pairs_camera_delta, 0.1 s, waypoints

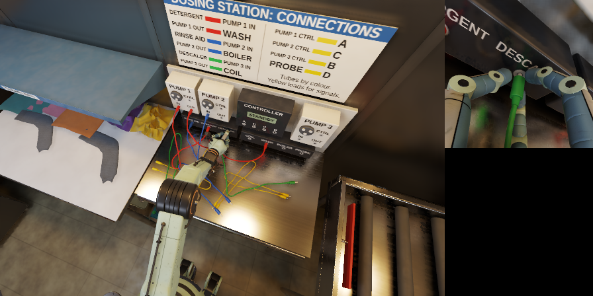R 14 -71 1113, 37 -62 69, 93 24 -29, 20, tips 0 -18 146, 15 8 146, -16 9 147. Base. Camera 1909, -2 -48 -88

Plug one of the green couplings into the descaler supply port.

position x=+0 y=+0 z=+0 rotation rx=-0.1 ry=-0.3 rz=-0.2 grip=+4 thumb thumb_x=+0 thumb_y=-1 thumb_z=+0 index index_x=+2 index_y=+2 index_z=+0 middle middle_x=-2 middle_y=+1 middle_z=+0 | base forward=+0 left=+0 turn_left=+0.0
